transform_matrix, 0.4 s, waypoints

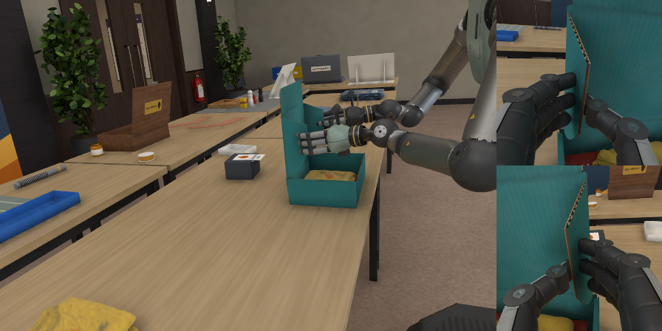R 574 -147 203, 98 16 -13, 16 -99 -2, 0, tips 0 -9 145, 23 7 147, 0 6 147, -23 15 143. L 572 114 203, 97 -19 -14, -19 -98 1, 0, tips 0 5 145, 23 -11 147, 0 -10 147, -23 -15 143. Base. Camera 297 1179 480, 38 -88 -30, -92 -37 -9
right matrix: 0.135 0.161 0.978 0.574 0.005 -0.987 0.161 -0.147 0.991 -0.017 -0.134 0.203; gripper: 0.000; thumb: 0.000 -0.009 0.145; index: 0.023 0.007 0.147; middle: 0.000 0.006 0.147; ring: -0.023 0.015 0.143
left matrix: 0.143 -0.186 0.972 0.572 -0.012 -0.982 -0.186 0.114 0.990 0.014 -0.142 0.203; gripper: 0.000; thumb: 0.000 0.005 0.145; index: 0.023 -0.011 0.147; middle: 0.000 -0.010 0.147; ring: -0.023 -0.015 0.143
base: 0.000 0.000 0.000

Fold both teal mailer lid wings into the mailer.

right matrix: 0.142 0.164 0.976 0.573 0.022 -0.986 0.163 -0.142 0.990 -0.002 -0.144 0.201; thumb: 0.000 0.016 0.129; index: 0.023 -0.013 0.138; middle: 0.000 -0.013 0.137; ring: -0.023 0.014 0.143
left matrix: 0.142 -0.188 0.972 0.571 -0.026 -0.982 -0.186 0.108 0.990 0.001 -0.144 0.202; thumb: 0.000 -0.020 0.129; index: 0.023 0.009 0.138; middle: 0.000 0.009 0.138
